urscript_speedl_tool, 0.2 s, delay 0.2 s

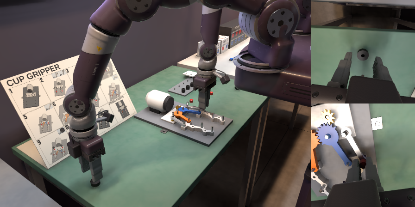R 178 514 951, 0 100 0, 61 0 79, 14. L -190 516 578, 1 100 0, -70 0 71, 44. Base. Camera 571, -1 47 88, 100 2 0

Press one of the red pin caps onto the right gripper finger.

speedl(in_tool([0.003, 0.002, 0.022, 0.00, 0.00, 0.00]), a=5) # right
rq_move(255) # right
speedl(in_tool([0.000, 0.000, 0.000, 0.00, 0.00, 0.00]), a=5) # left
rq_move(134) # left
set_base([0.000, 0.000, 0.00])
